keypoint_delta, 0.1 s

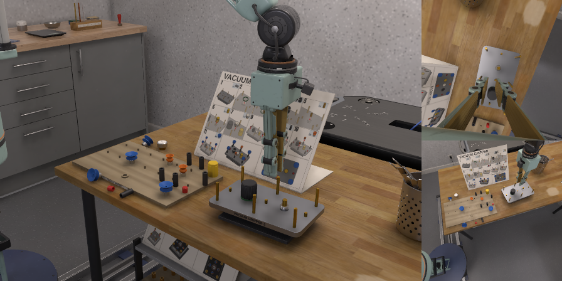R 157 496 1078, 1 100 0, -52 0 -86, 24. Base. Camera 650, 0 37 93, 100 0 0

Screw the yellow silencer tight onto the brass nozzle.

R487499523492501507501500492 B500500500
